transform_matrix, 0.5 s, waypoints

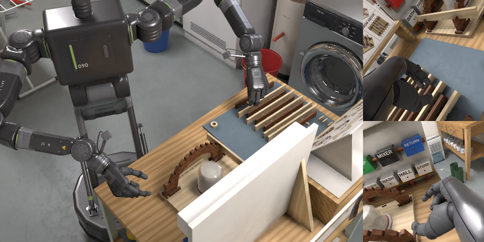R 555 77 1009, 4 82 -57, 100 -5 0, 30, tips 15 16 124, 15 78 126, 7 44 74, -10 40 66, -21 39 60. L 254 564 969, 5 -1 -100, -99 9 -5, 16, tips 15 -31 125, 24 -62 126, 7 -62 125, -10 -40 66, -21 -39 60. Base. Camera 1331 5 2107, -67 17 -72, 27 96 -2
right matrix: 0.031 0.999 0.043 0.555 0.572 -0.053 0.819 0.077 0.820 -0.001 -0.573 1.009; gripper: 0.030; thumb: 0.015 0.016 0.124; index: 0.015 0.078 0.126; middle: 0.007 0.044 0.074; ring: -0.010 0.040 0.066; little: -0.021 0.039 0.060
left matrix: -0.094 -0.994 0.052 0.254 -0.996 0.094 -0.009 0.564 0.004 -0.053 -0.999 0.969; gripper: 0.016; thumb: 0.015 -0.031 0.125; index: 0.024 -0.062 0.126; middle: 0.007 -0.062 0.125; ring: -0.010 -0.040 0.066; little: -0.021 -0.039 0.060
base: 0.000 0.000 0.000

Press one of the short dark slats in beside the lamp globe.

right matrix: 0.032 0.999 0.043 0.555 0.572 -0.054 0.819 0.077 0.820 -0.002 -0.573 1.009; index: 0.015 0.079 0.126
left matrix: 0.295 -0.955 0.033 0.162 -0.956 -0.295 0.010 0.622 0.000 -0.035 -0.999 0.955; little: -0.021 -0.039 0.059
